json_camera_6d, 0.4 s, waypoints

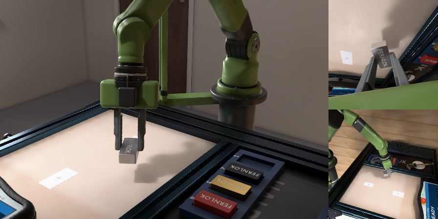R -70 81 765, -3 99 14, 100 3 -6, 33. Camera 431, 0 -92 -39
{"arm": {"position": [-0.070, 0.081, 0.765], "rotation": [0.066, -0.134, 0.989, 0.997, 0.034, -0.062], "gripper": 0.033}}

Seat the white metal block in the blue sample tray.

{"arm": {"position": [0.060, 0.068, 0.775], "rotation": [-0.414, -0.102, 0.905, 0.904, -0.162, 0.395], "gripper": 0.000}}
